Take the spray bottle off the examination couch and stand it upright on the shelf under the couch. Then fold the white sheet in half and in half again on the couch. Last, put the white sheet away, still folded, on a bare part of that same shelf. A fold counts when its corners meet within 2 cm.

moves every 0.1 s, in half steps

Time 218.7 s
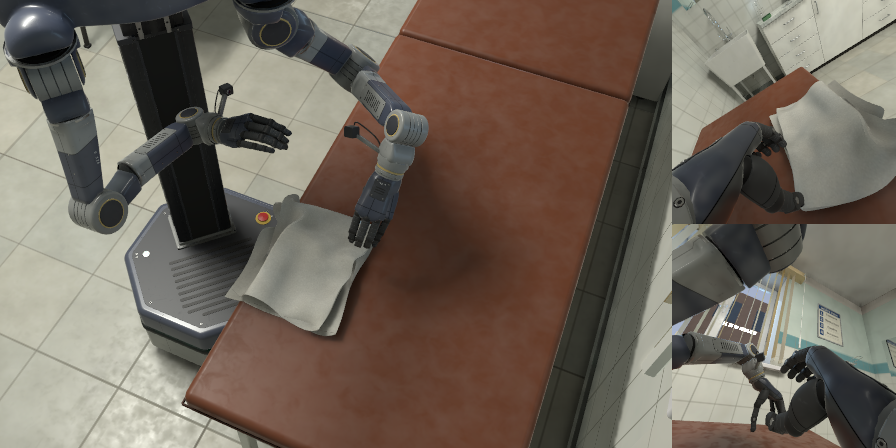C555 R473794511593524472511410457060t515509624i521584625m504584625r487585622l472587609e378805473 L515820473487599505537500593070t515496625i521411626m504411625r487410621l473412609e511793562

R516448501516502480500e486520549
R514452493515504481500e483520551
R509458487514506486500e480518554
R506466480513508487500e476514554
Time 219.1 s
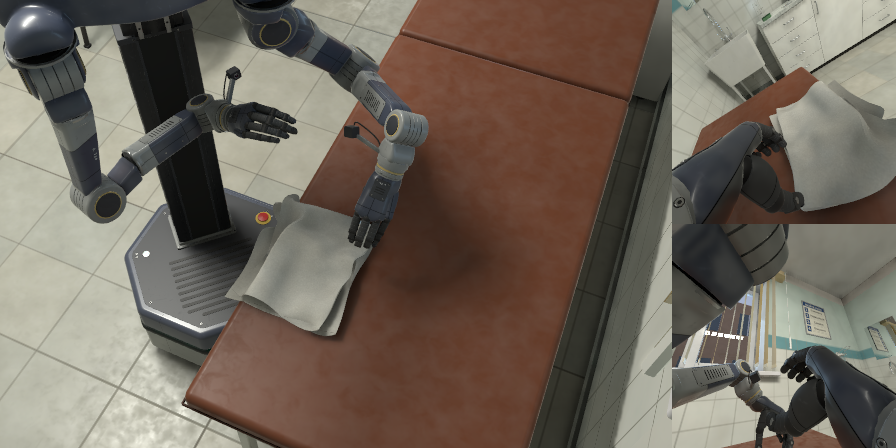C555 R477783510595516471498415447060t515509624i521584625m504584625r487585622l472587609e374810484 L515820473487599505537500593070t515496625i521411625m504411625r487410621l473412609e511793562

R502476472509510490500e472512556
R498486467508510491500e468510555
R491496463508510496500e463506555
R486508459504512501500e458504551
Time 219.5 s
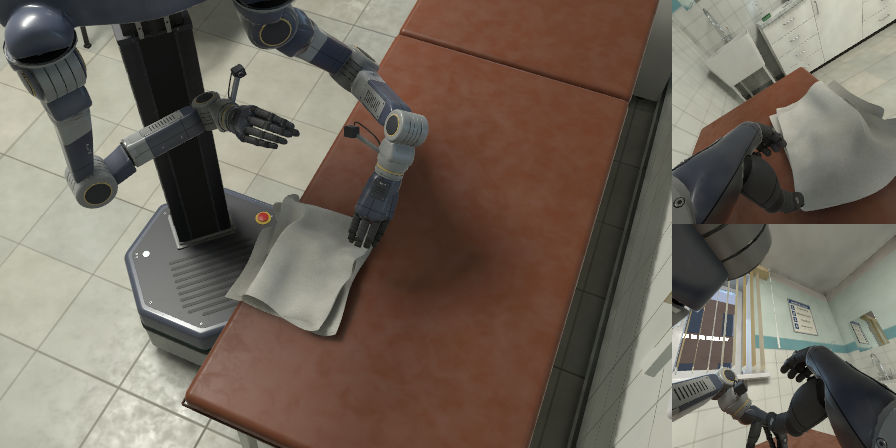C555 R477780502593513465489420441060t515509624i521584625m504584625r487585622l472587609e367812496 L515820473487599505537500593070t515496625i521411626m504411625r487410621l473412609e511793562

R482518454501512503500e456500550
R480528455498512506500e454496546
R475538454498510511500e453492541
R470544448497512512500e451490537
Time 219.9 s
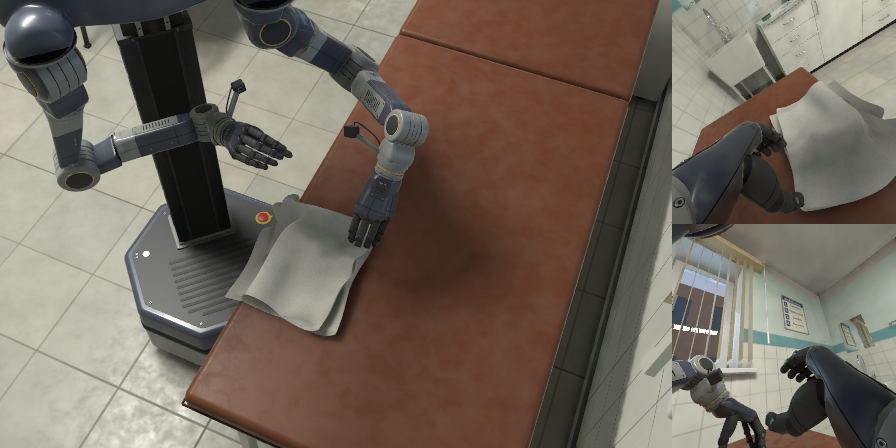C555 R473786492589517457488419443060t515509624i521584625m504584625r487585622l472587609e357811507 L515820473487599505537500593070t515496625i521411626m504411625r487410621l473412609e511793562

R464550454493510514500e449486533
R459554453490508518500e448484530
R455556455491508520500e449482526
R453556456490508522500e452482521
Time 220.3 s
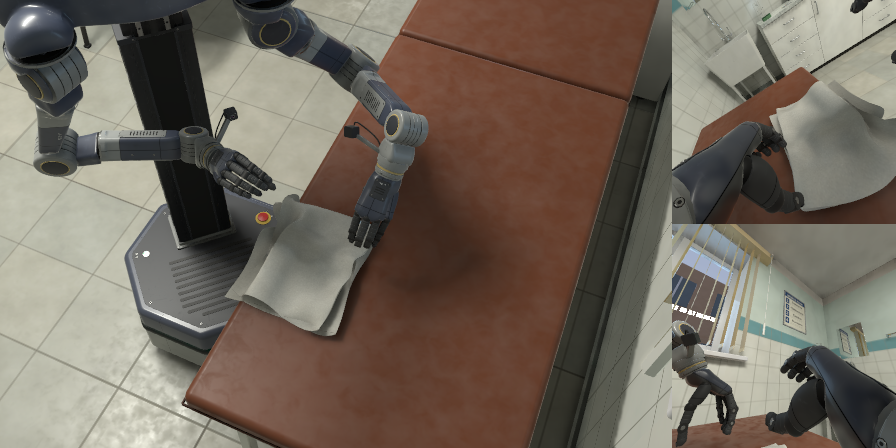C555 R464798481583526450496414448060t515509624i521584625m504584625r487585622l472587609e346808514 L515820473487599505537500593070t515496625i521411626m504411625r487410621l473412609e511793562

R450554456490506522500e453480516
R447552457490504522500e455478513
R449550458489502524500e459478511
R449546461489502524500e461480508
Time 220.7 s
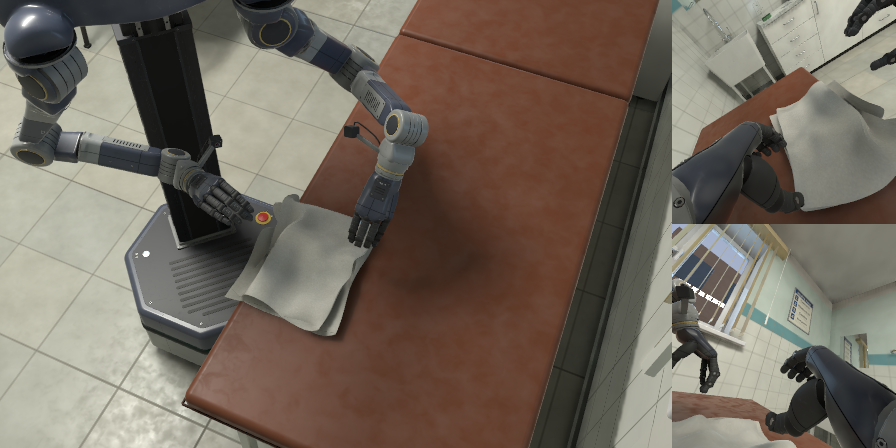C555 R452812470575537445512411457060t515509624i521584625m504584625r487585622l472587609e333802517 L515820473487599505537500593070t515496625i521411626m504411625r487410621l473412609e511793562

R450540464488502521500e465480505
R452536468489502519500e469480503
R455532470490502518500e473482501
R459526472492502516500e477484502
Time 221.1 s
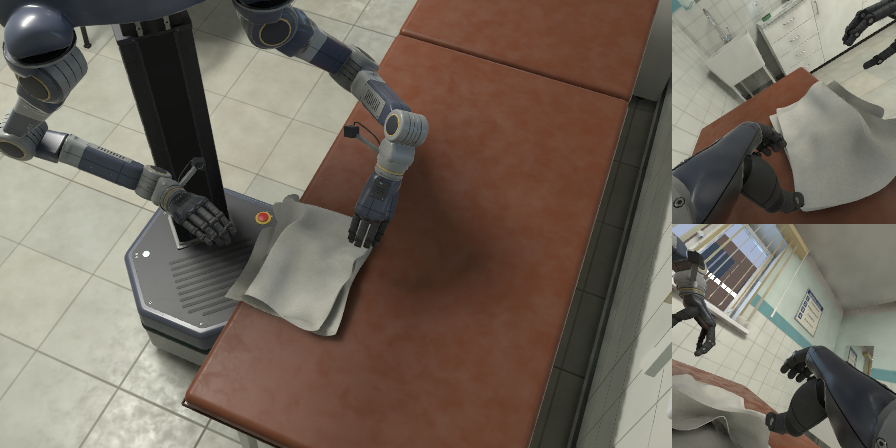C555 R443819463569543441524410463060t515509624i521584625m504584625r487585622l472587609e328799518 L515820473487599505537500593070t515496625i521411626m504411625r487410621l473412609e511793562

R464520475493502514500e480486501
R470516480494500513500
R477512484496500509500
R483506489497500505500 L499498502
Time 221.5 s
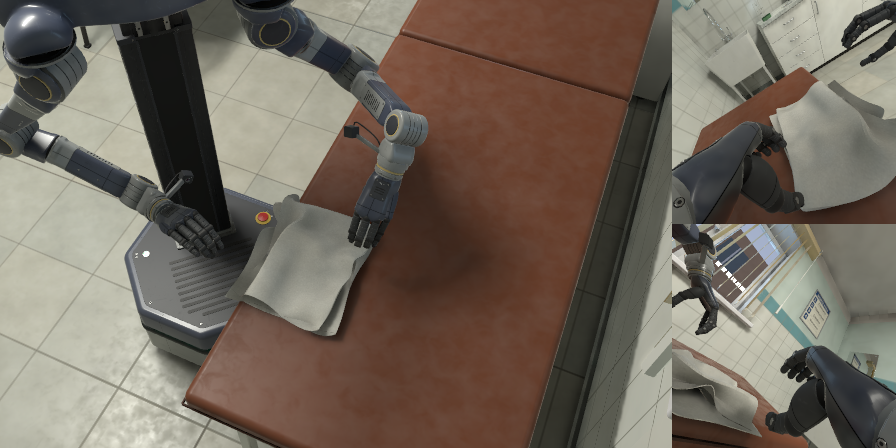C555 R436823458565546439532411467060t515509624i521584625m504584625r487585622l472587609e324796518 L515820473487599505537500593070t515496625i521411626m504411625r487410621l473412609e511793562

R491504496498500503500
hold
hold
hold
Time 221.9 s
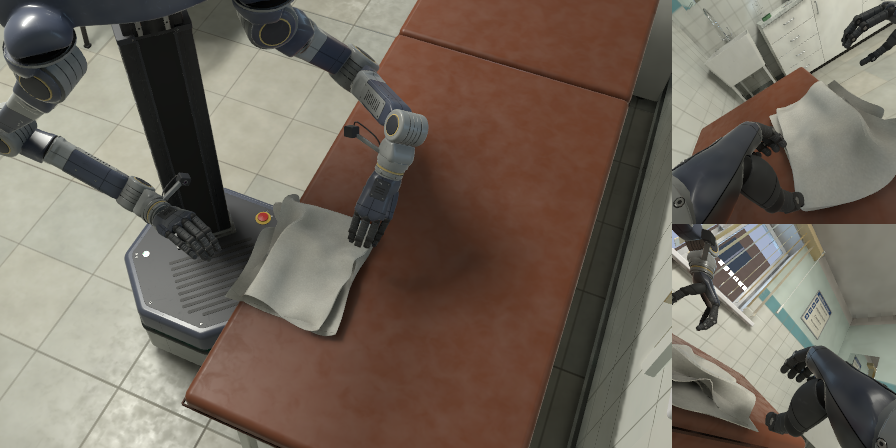C555 R435824458564547439534412468060t515509624i521584625m504584625r487585622l472587609e324795518 L515820473487599505537500593070t515496625i521411626m504411625r487410621l473412609e511793562

Re505500513
Re514500536
Re520500549
Re524498550
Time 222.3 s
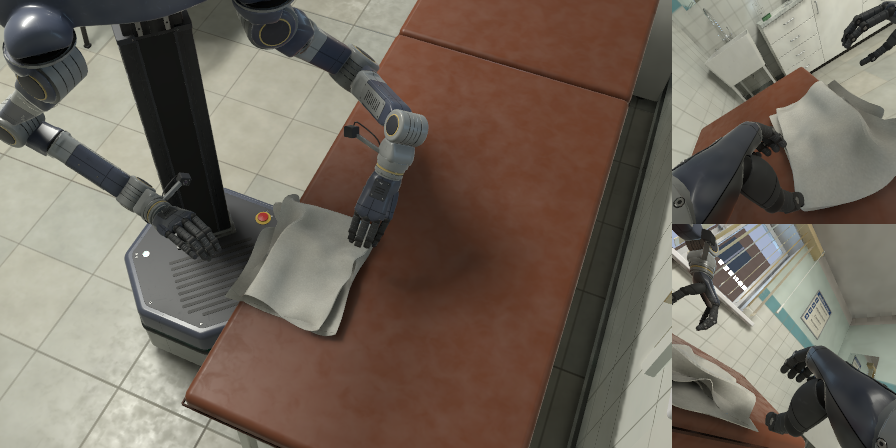C555 R435824458564547439534412468060t515509624i521584625m504584625r487585622l472587609e327795524 L515820473487599505537500593070t515496625i521411626m504411625r487410621l473412609e511793562

Re525496548
Re527496545
R498500499500500500500e529498543
Re530496542
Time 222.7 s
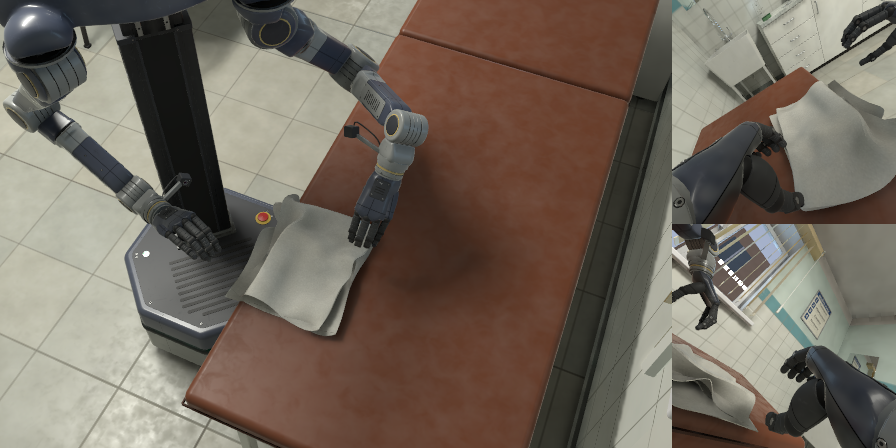C555 R435824457563547439534412467060t515509624i521584625m504584625r487585622l472587609e333795535 L515820473487599505537500593070t515496625i521411626m504411625r487410621l473412609e511793562

R499498502e531494540
Re532494538
Re534494535
Re537494535
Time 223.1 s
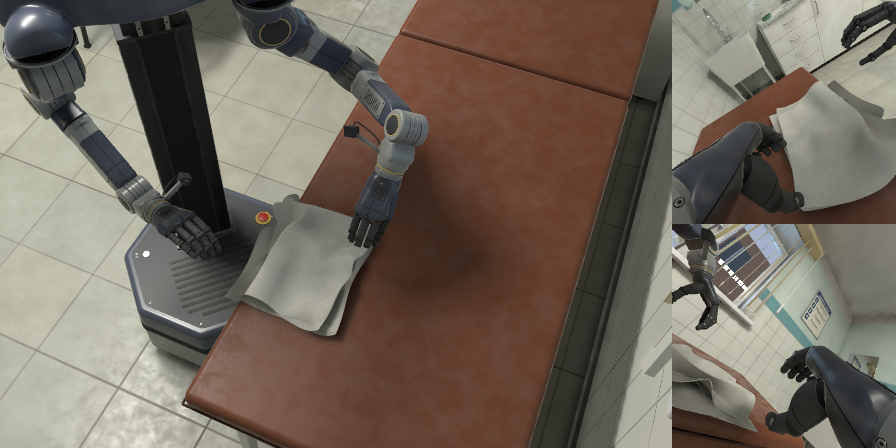C555 R435824458563547439534412468060t515509624i521584625m504584625r487585622l472587609e340793543 L515820473487599505537500593070t515496625i521411626m504411625r487410621l473412609e511793562

Re540492534
Re541492532
Re545492530
R497500501e548492530
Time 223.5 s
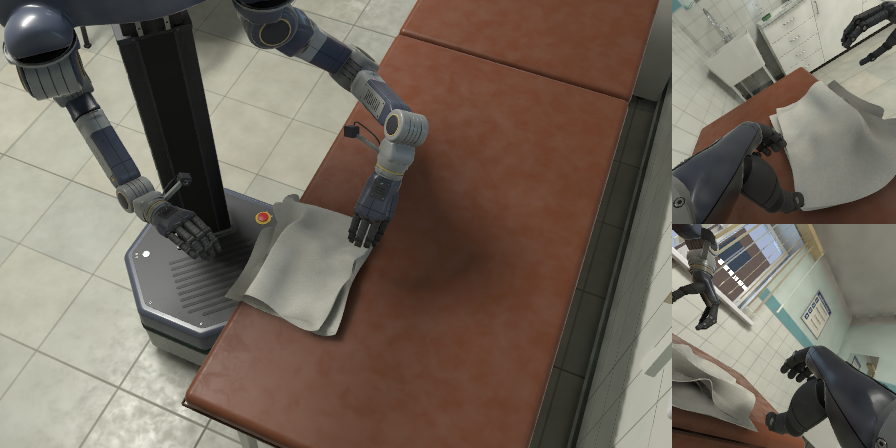C555 R435824458563547439534412468060t515509624i521584625m504584625r487585622l472587609e350792550 L515820473487599505537500593070t515496625i521411626m504411625r487410621l473412609e511793562

Re550490526
Re554488524
R499500494500498500500e549494516
R494496467500486500500e507526476
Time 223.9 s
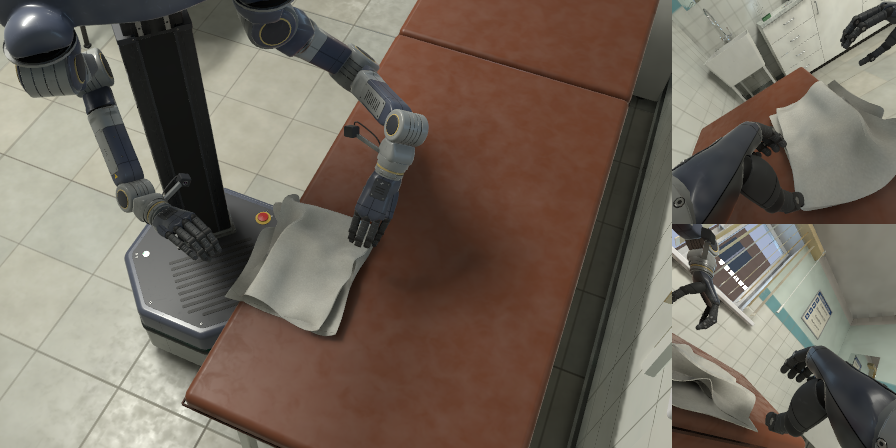C555 R435824456564547440535412468060t515509624i521584625m504584625r487585622l472587609e361790555 L515820473487599505537500593070t515496625i521411625m504411625r487410621l473412609e511793562

R487492433500474500500
R489490416500470500500
R497492416500470500500
R509494422502468501500
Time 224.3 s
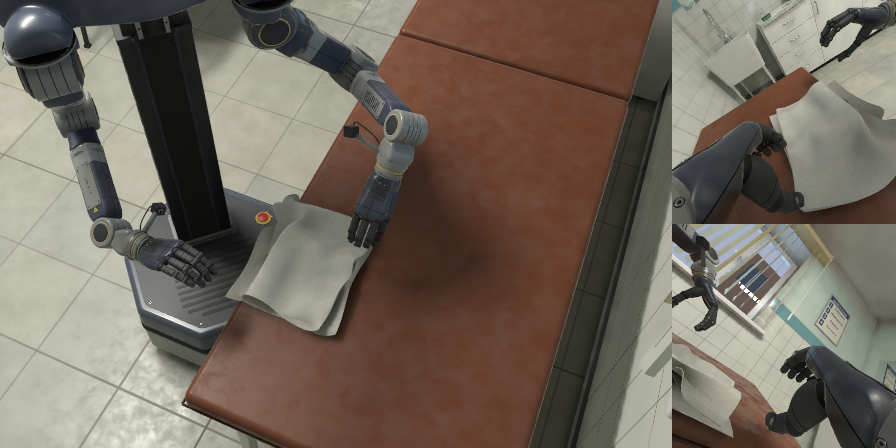C555 R434823439576547456541412477060t515509624i521584625m504584625r487585622l472587609e355803536 L515820473487599505537500593070t515496625i521411626m504411625r487410621l473412609e511793562

R519498429502466501500
R528502437502466501500
R534506443502466501500
R537508445501466503500
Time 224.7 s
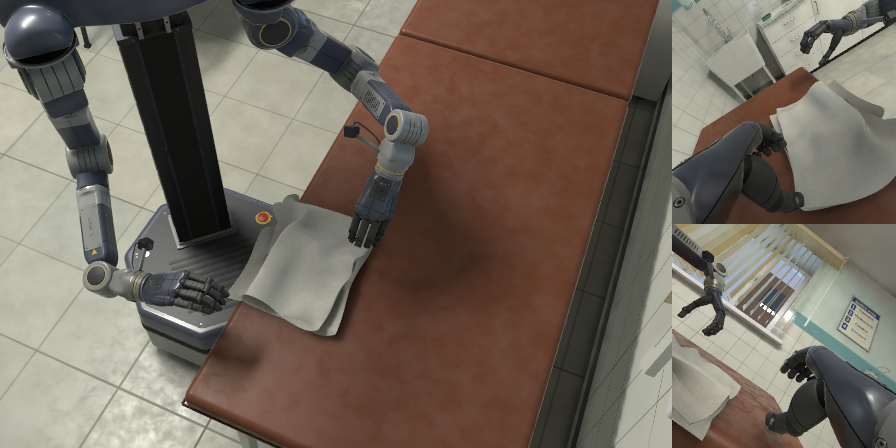C555 R443824424585549481547413490060t515509624i521584625m504584625r487585622l472587609e368812506 L515820473487599505537500593070t515496625i521411625m504411625r487410621l473412609e511793562

R540510448501468503500
R542510451501468503500e552492388
R545512458499466504500
R548512465499468504500
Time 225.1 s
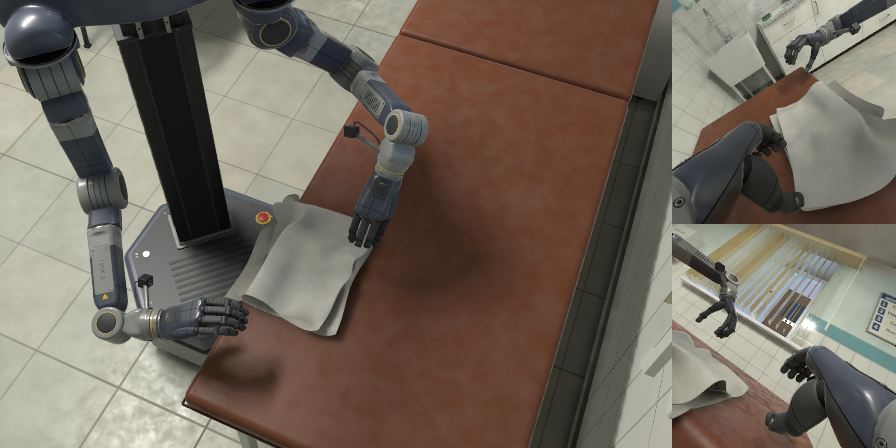C555 R452827416586550501550414501060t515509624i521584625m504584625r487585622l472587609e376810487 L515820473487599505537500593070t515496625i521411626m504411625r487410621l473412609e511793563

R550512473499470504500
R542512480499474504500
R535510487501480503500
R532510488501482503500
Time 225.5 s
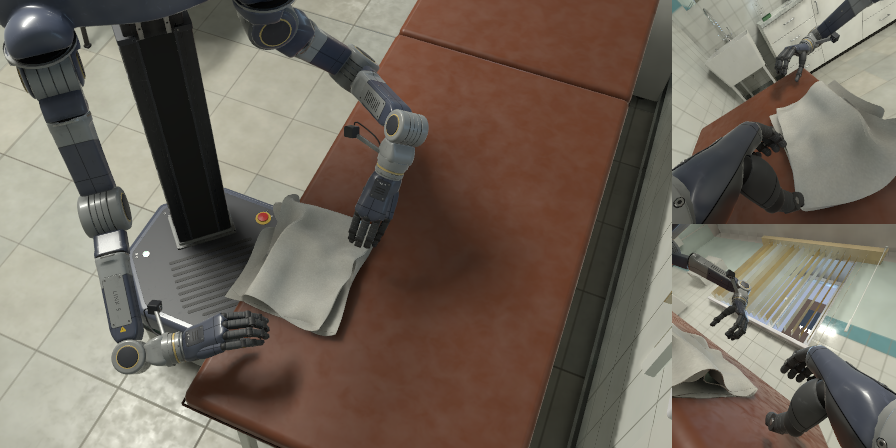C555 R461829413584552517551415510060t515509624i521584625m504584625r487585622l472587609e383802467 L515820473487599505537500593070t515496625i521411626m504411625r487410621l473412609e511793563

R529508489499484502500
R516502494499490502500
R504500501
hold
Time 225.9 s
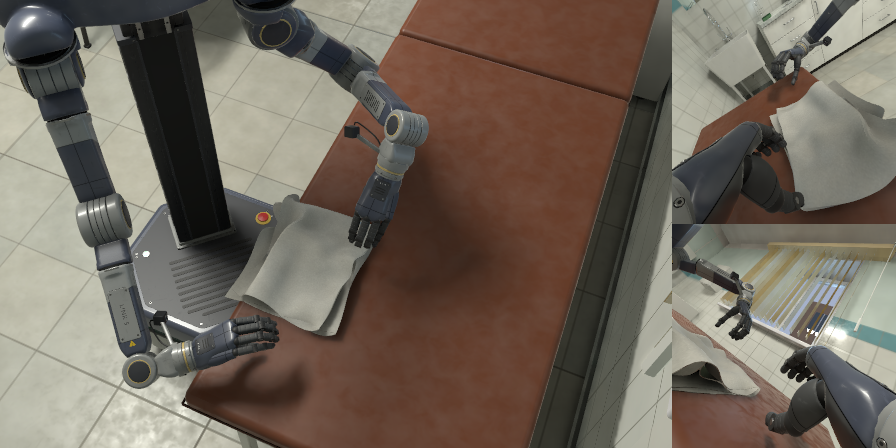C555 R464830411582553522551415514060t515509624i521584625m504584625r487585622l472587609e387794457 L515820473487599505537500593070t515496625i521411626m504411625r487410621l473412609e511793563

hold
hold
L476496489501486498500t500503500i500497500m500497500r500497500l499494498e492506502
L455494477499470497500e478518500
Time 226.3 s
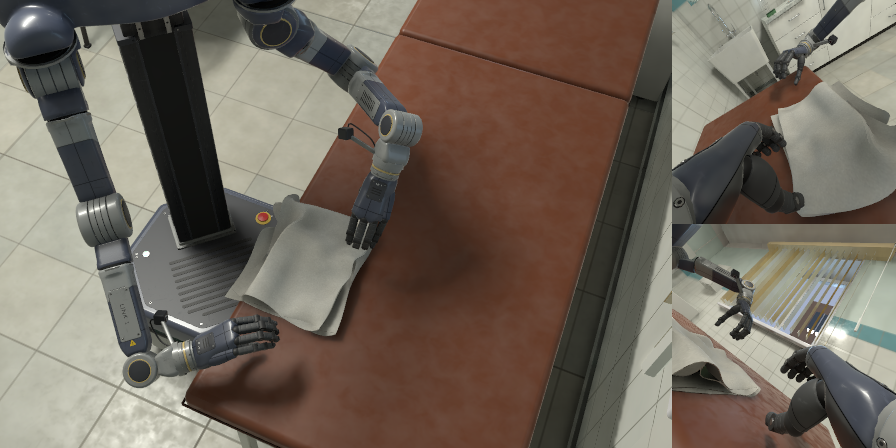C555 R465830412582553522551415514060t515509624i521584625m504584625r487585622l472587609e387794457 L512820471487599505530499595073t515497625i521409626m504409625r487409621l473410609e510794563

L446492473499466497500e470524494
L446492473501466496500
L447492471501464496500
L449492473499464497500
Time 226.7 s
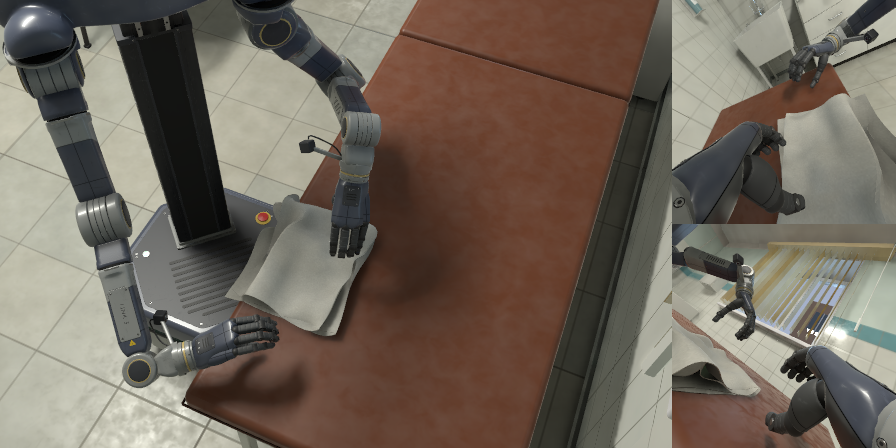C555 R464830412582553522551415514060t515509624i521584625m504584625r487585622l472587609e387794457 L501818465489599502503499600075t515498625i521408626m504408625r487408621l472407608e503799560

L447492474499466497500
L447492474498466496500
L447492474498466496500
L449494473501464496500
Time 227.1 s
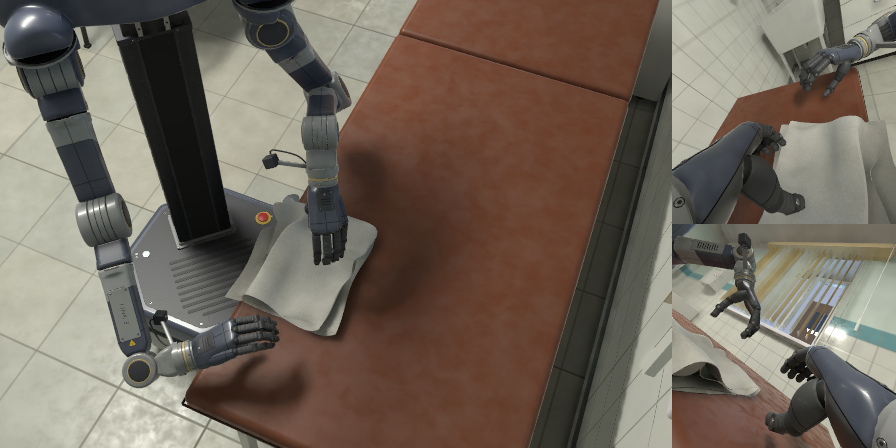C555 R464830412582553522551415514060t515509624i521584625m504584625r487585622l472587609e387794457 L489817459492600498477500597075t515498625i521408626m504408625r487408621l472407608e496805553

L450498474502464497500
L454500476501466498500
L457504478499466497500
L459508479499464497500
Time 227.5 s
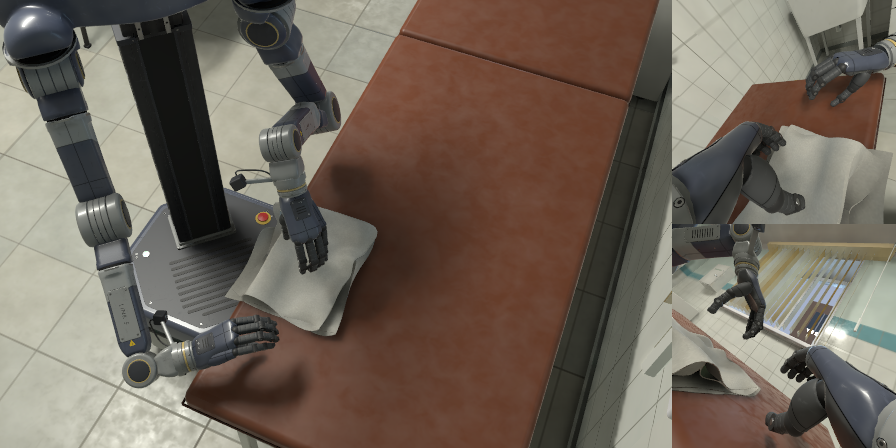C555 R464830411582553522551415514060t515509624i521584625m504584625r487585622l472587609e387794457 L479817453494600497452500588075t515498625i521408626m504408625r487408621l472407608e491808542

L460510480501464498500
L459510482500466500500
L460510480500466500500
L460510480500466500500
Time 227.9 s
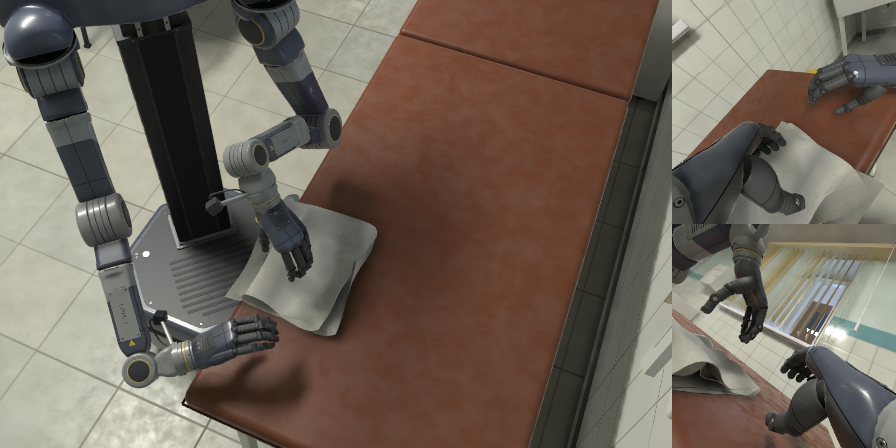C555 R464830411582553522551415514060t515509624i521584625m504584625r487585622l472587609e387794457 L471820448495600496430499571075t515498625i521408626m504408625r487407621l472407608e491807530

L459508479500466500500
L457510481501466498500
L459516482501466498500
L462524484500468500500
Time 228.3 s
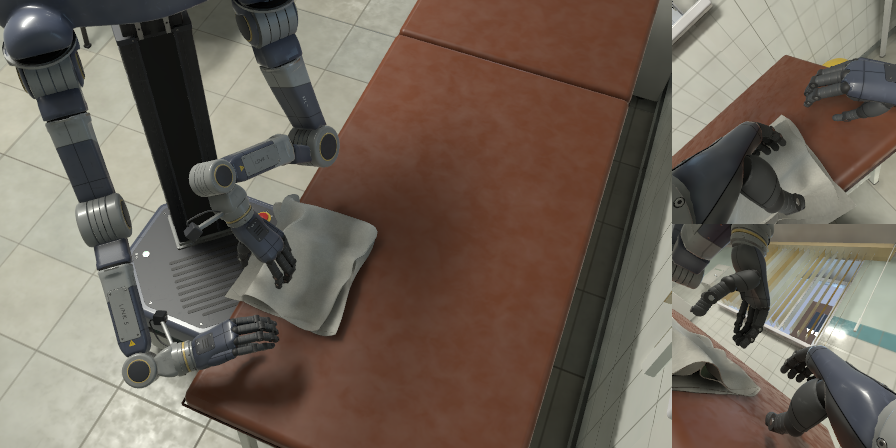C555 R464830411582553522551415514060t515509624i521584625m504584625r487585622l472587609e387794457 L462823444497600496414500551075t515498625i521408626m504408625r487407621l472407608e488804515

L472534491500474500500
L482538495500482500500
L491524499
hold
